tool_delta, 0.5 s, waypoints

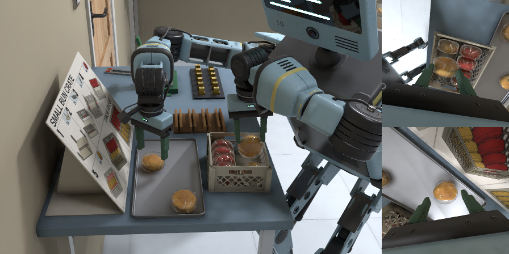R -99 696 1050, 0 100 0, -80 0 60, 75. L 163 632 1017, 8 100 0, -100 8 -1, 55. Base. Camera 756, 1 51 86, 100 -1 0

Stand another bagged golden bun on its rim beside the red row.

R500500532500500504500 L499504548500500500497 B500500500
